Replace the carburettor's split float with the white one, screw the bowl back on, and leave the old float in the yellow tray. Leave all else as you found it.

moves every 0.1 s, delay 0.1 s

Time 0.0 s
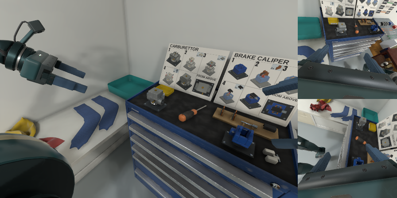C533 R563543297444566550532462587110e624562229 L451543337574559533544496410110e384569280 E528534

hold
R500498500 L500498500
R500492500e500492500 L500492500e500492500
R500484500e500483500 L500483500e500483500
R500477500e500477501 L500477500e500477501
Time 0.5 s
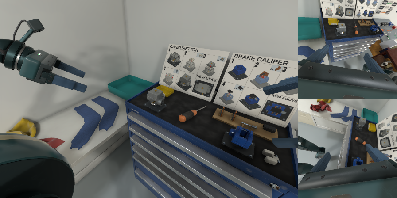C533 R563542297444566550532462587110e624561230 L451542337574559533544496410110e384569280 E528534

R500474500e500476502 L500475500e500476502
R500475500e500476502 L500476500e500477502
R500479500e500479500 L500479500e500479500
R500481500e500480499 L500480500e500480499
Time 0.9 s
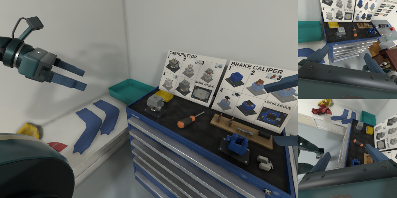C533 R563541297444566550532462587110e624561230 L451541337574559533544496410110e384568281 E528534

R500479500e500479500 L500479500e500479499
R500478500e500478500 L500478500e500479500
R500481500e500480499 L500481500e500480499
R500488500e500485497 L500488500e500485496
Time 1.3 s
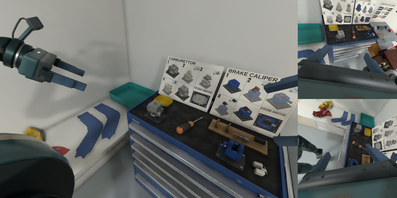C533 R563541297444566550532462587110e624561230 L451541337574559533544496410110e384568281 E528534

hold
R500499500 L500499500
hold
hold
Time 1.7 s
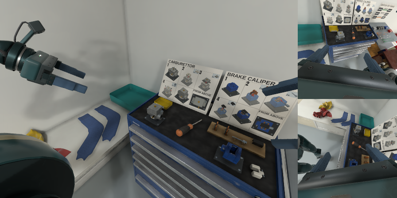C533 R563543297444566550532462587110e624562229 L451543337574559533544495410110e384569280 E528534

hold
B500500498
B501498489
B503494475
B504490459
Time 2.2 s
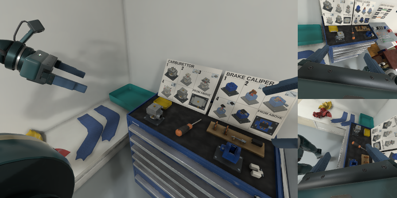C533 R563543297444566550532462587110e625562228 L451543337574559533544495410110e386569282 E528534

B505487445
B506486435
B507485431
B507484429
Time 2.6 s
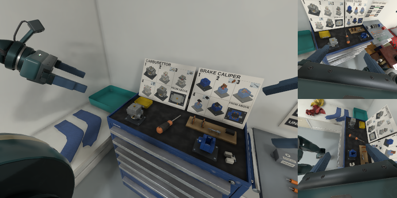C533 R563543297444566550532462587110e625562226 L451542337574559533544496410110e386569283 E528534

B506484432
B505486439
B505489449
B504492462
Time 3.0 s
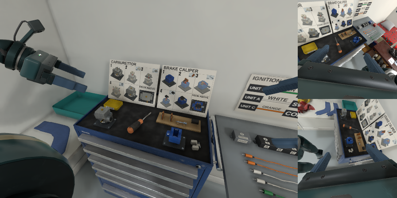C533 R563543297444566550533462587110e625562227 L450542337573560533544496410110e385569282 E528534

B502495478
hold
B500503501
B501507504
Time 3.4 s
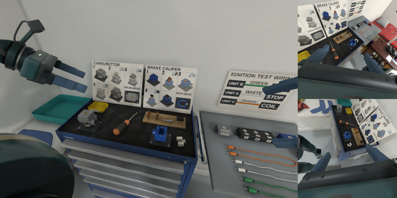C533 R563543297444566550532462587110e624562230 L450542337573560533544496410110e383569280 E528534

B501511505
B501515506
B501519507
B502522508
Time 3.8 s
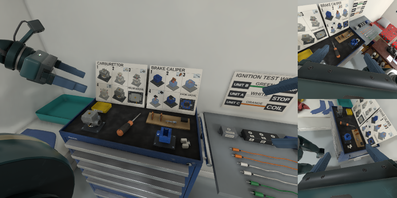C533 R563543297444566550532462587110e623562231 L450542337573559533544496410110e382569281 E528534

B502525510
B502527511
B502530513
B502533514
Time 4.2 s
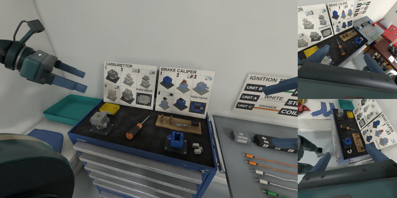C533 R563543297444566550532462587110e623562231 L450542337573559533544496410110e382569280 E528534

B502535514
B502536514
B502537515
B502538516
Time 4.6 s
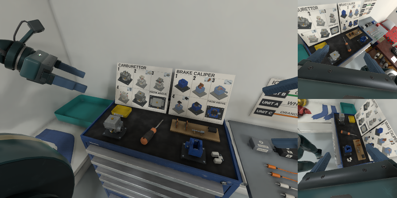C533 R563543297444566550532462587110e622562231 L451542337573559533544496410110e382569281 E528534

B502539516
B502539516
B502539516
B502538516
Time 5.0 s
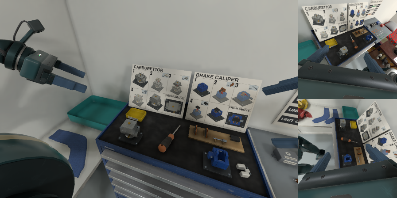C533 R563543297444566550532462587110e622562231 L451542337574559533544496410110e382569281 E528534

B502536515
B502534514
B502533513
B502531513
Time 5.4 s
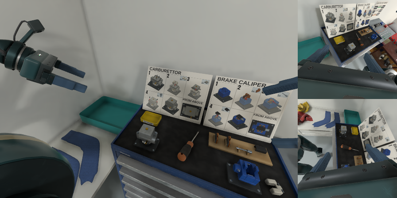C533 R563543297444566550532462587110e623562231 L451542337574559533544496410110e382569281 E528534

B502528512
B502524510
B502521508
B501518507
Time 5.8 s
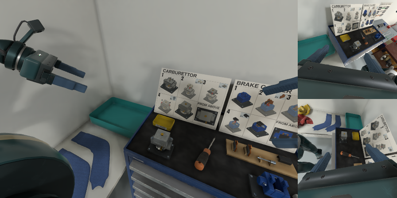C533 R563543297444566550532462587110e623562230 L451542337574559533544495410110e383569280 E528534

B501515506
B501511505
B500507503
hold
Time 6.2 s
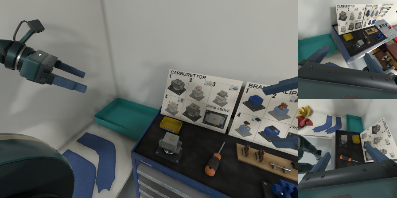C533 R563543297444566550532462587110e624562230 L451542337574559533544495410110e384569280 E528534

hold
hold
hold
hold
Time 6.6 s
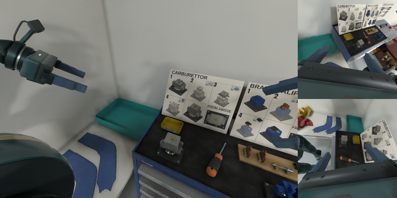C533 R563543297444566550532462587110e624562230 L451542337574559533544496410110e384569280 E528534

hold
hold
E499501
E485511
E464527
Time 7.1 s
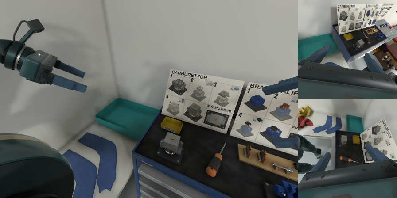C533 R562542298443566549531462587110e624561231 L449542336573559534545496411110e383569279 E527534

E446541
E447540
hold
hold
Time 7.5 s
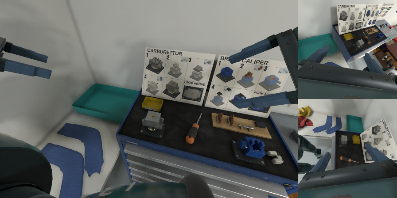C542 R546539310435566537513462592110e620558258 L428538325565559548562496422110e375565255 E516543

hold
hold
hold
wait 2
R499505511498508501494
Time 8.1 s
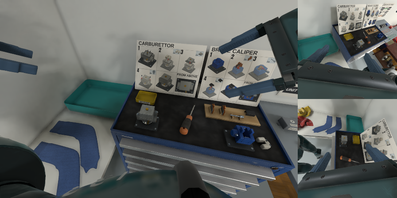C543 R544538311434566535511462592110e620557260 L426538323564559549563496423110e374564253 E515544

R498511523496517503483
R498516534494525504500
R498519539492531504486
R499521539491533504500
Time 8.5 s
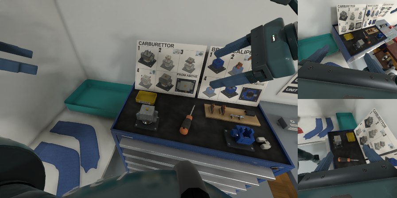C543 R544545325446567550543471585084e618558263 L426538323564559549564496423110e374564253 E515544

R499523535492533505487
R501525530492533505500
R502527524492534505487
R503529518492534504500
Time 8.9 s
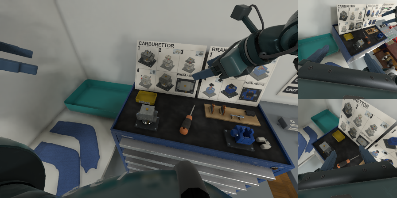C543 R544556338469572562581485557063e612559269 L426538323564559549564496423110e374564253 E515544

R503532512492533504491e480512514
R502535505492533504500
R502538500492533505495
R502543493492533505500e488507506
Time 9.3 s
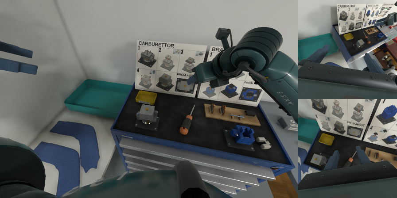C543 R545571340496578562599495513049e604565274 L426538323564559549564496423110e374564253 E515544

R501547487491533505497e494497506
R500549482491532504500e496494506
R499549480492531504500e493497506
R499541483493526504500e493499505
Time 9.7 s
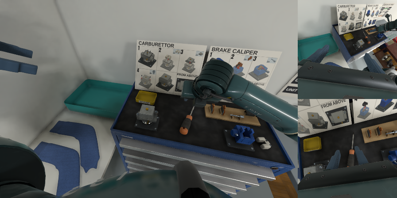C543 R545592333518586548594500466046e601564276 L426538323564559549564496423110e374565253 E515544

R499529488495518503500e495499504
R500515493497510501500e497499503
R500504497499503500503
hold
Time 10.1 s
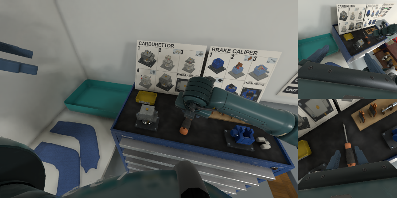C543 R545600330524588541587500450046e599564278 L426538323564559549563496423110e374565253 E515544

hold
R500500500500500501496
hold
hold
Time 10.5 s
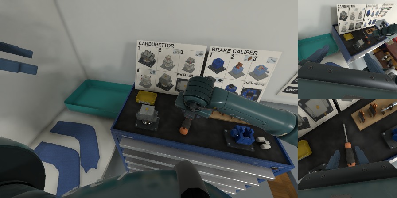C543 R545600330523588541587500450045e600564278 L426538323564559549563496423110e374565253 E515544

hold
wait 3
R501510502e501498500
R501520503e502496500
R501524503e501500499
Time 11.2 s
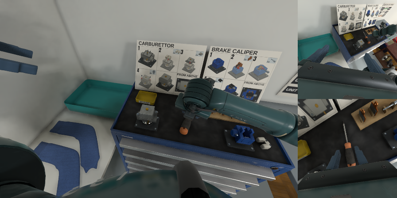C543 R545604330523588541587500450045e600563277 L426538323564559549563496423110e374565253 E515544

R501522502500501500500
R501520502
R501517502
R501515501
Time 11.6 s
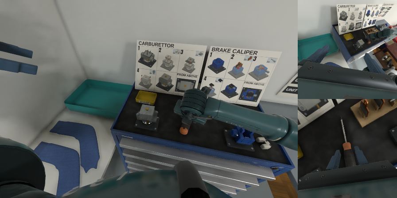C543 R546612331524588541586500449045e600566276 L426538323564559549563496423110e374564253 E515544

R501514501
R500508501
hold
R500500500
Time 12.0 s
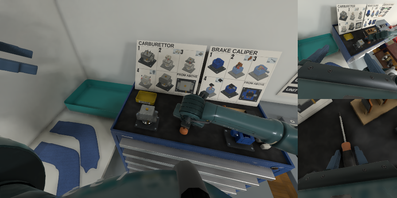C543 R546616332524588541586500449045e600568276 L426538323564559549563496423110e374564253 E515544

R500500500500500500460
R500500500500500500460
R500500500500500500460
hold
hold
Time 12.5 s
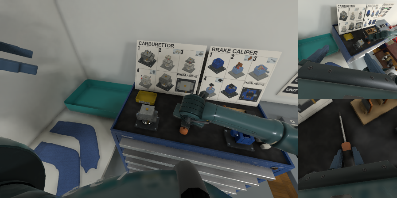C543 R546616332524588541586500449030e600568276 L426538323564559549563496423110e374564253 E515544

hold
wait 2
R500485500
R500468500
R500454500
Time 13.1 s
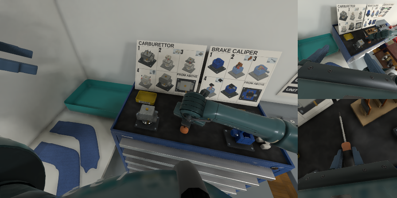C543 R546610332524588541586500449030e600565277 L426538323564559549563496423110e374564253 E515544

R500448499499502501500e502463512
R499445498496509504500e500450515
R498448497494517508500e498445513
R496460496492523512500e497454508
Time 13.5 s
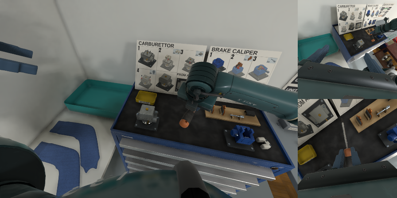C543 R545587331523591534579503439010e601546282 L426538323564559549563496423110e374564253 E515544

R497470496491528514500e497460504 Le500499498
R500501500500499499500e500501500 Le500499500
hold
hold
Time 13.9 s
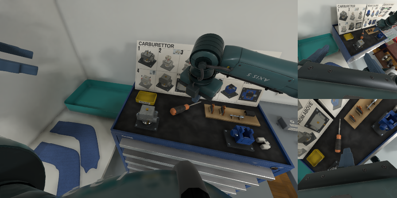C543 R545584330522593529573504432000e600542283 L426538323564559549563495423110e374565253 E515544

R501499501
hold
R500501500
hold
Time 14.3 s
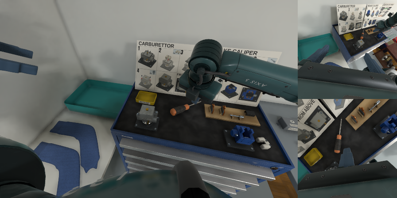C543 R545584331522593529573504432000e600542283 L426538323564559549563496423110e374565253 E515544

R500501500500500500514
R498506506501503499510e496497503
R496514513501508498523e488493508
R495520519501511497500e479499512
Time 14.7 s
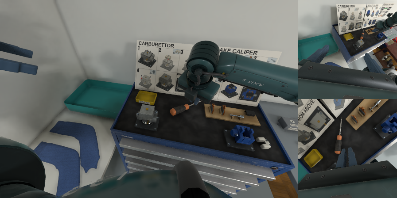C543 R544586333525593529569504428011e598540284 L426538323564559549563496423110e374564253 E515544

R494522523502513496525e475506513
R494524523502513495500
R494525523501513495515
R494522521501512496500
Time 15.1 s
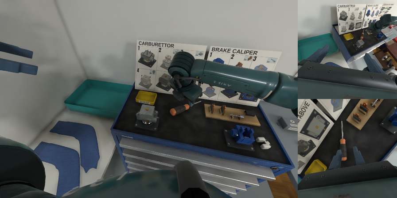C543 R542596343536590524554501416044e586544290 L426538323564559549564496423110e374564253 E515544

R495518517502510497500
R497511510501507498500
R499504504
R500501501
